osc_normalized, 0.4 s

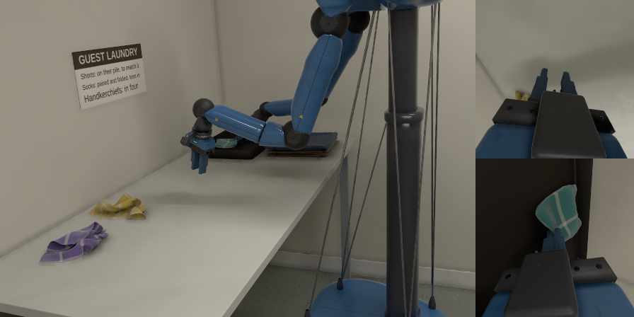R 700 -442 35, 74 1 -67, 67 0 74, 3. L 555 254 106, 24 -11 -96, -88 38 -26, 29. Base. Camera -262 1768 601, 39 -88 -27, -92 -38 -8

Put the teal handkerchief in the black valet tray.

[-0.046, -0.005, -0.032, -0.017, 0.012, 0.000, 0.94, 0.000, 0.000, 0.000, 0.000, 0.000, 0.000, 0.37, 0.000, 0.000, 0.000]
